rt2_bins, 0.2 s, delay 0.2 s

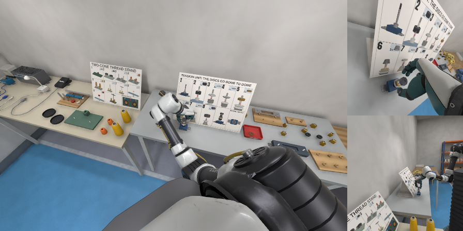R 427 -347 92, 0 0 -100, 1 -100 0, 43, tips 15 18 125, 24 75 125, 7 75 125, -10 40 65, -22 39 58. Base. Head -32 50. Camera 58 -44 688, 54 -34 -77, -53 -85 0

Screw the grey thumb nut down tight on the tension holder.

0 128 128 128 127 127 185 142 128 128 128 128 128 128 128 128 128 128 128 128 128 128 128 128 128 128 128 128
